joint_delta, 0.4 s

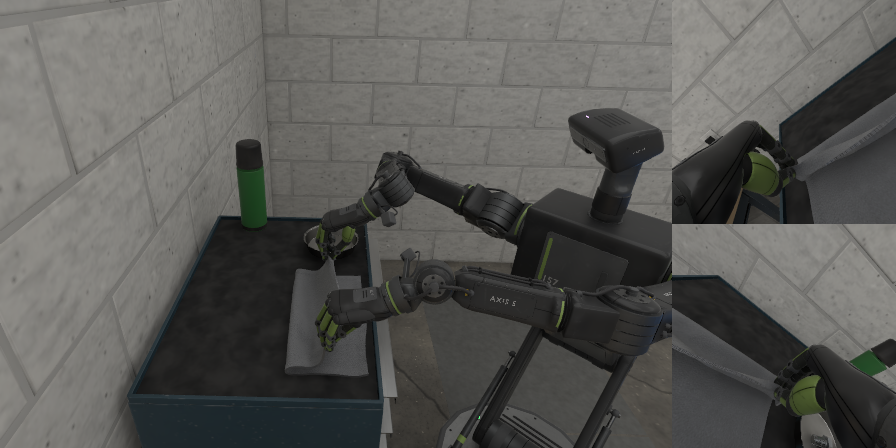R joints 140 81 -119 124 57 -96 79, 427 -446 90, 16 -16 -98, 69 -69 22, 0, tips 16 42 123, 22 56 126, 5 52 126, -13 47 122, -27 49 109. L joints 102 -13 -93 47 79 -37 27, 615 -249 92, 28 -28 -92, -66 64 -39, 0, tips 16 -35 124, 22 -49 125, 8 -49 126, -13 -47 122, -28 -49 109. Torso joints 348. Camera 1040 188 673, -61 -62 -49, -72 70 2

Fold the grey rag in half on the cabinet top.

R459519491522523514533500t503531484i497478490m500488494r500501500l499500500 L473454529410568381388500t504465484i496521490m496512494l500500500
